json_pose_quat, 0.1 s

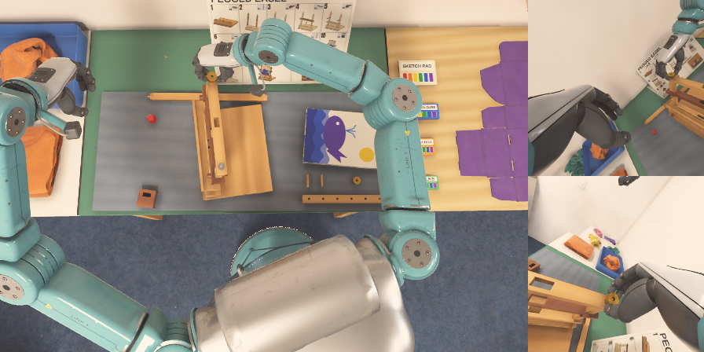R 596 -24 332, 5 20 -98, 61 77 19, 17, tips 14 31 124, 24 63 125, 6 63 125. L 560 223 508, 0 0 -100, -91 42 0, 33, tips 15 -23 125, 24 -70 125, 7 -71 126. Base. Camera 188 13 1154, 16 -7 -98, -38 -93 0
{"right": {"position": [0.596, -0.024, 0.332], "rotation": [0.008, -0.325, -0.940, -0.102], "gripper": 0.017, "thumb": [0.014, 0.031, 0.124], "index": [0.024, 0.063, 0.125], "middle": [0.006, 0.063, 0.125]}, "left": {"position": [0.560, 0.223, 0.508], "rotation": [0.001, -0.537, 0.844, 0.000], "gripper": 0.033, "thumb": [0.015, -0.023, 0.125], "index": [0.024, -0.070, 0.125], "middle": [0.007, -0.071, 0.126]}, "base": [0.000, 0.000, 0.000]}

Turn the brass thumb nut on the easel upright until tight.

{"right": {"position": [0.596, -0.023, 0.332], "rotation": [0.027, -0.502, -0.859, -0.099], "gripper": 0.001, "thumb": [0.017, 0.051, 0.117], "index": [0.022, 0.051, 0.121], "middle": [0.005, 0.052, 0.120]}, "left": {"thumb": [0.016, -0.023, 0.125], "index": [0.024, -0.071, 0.125]}}
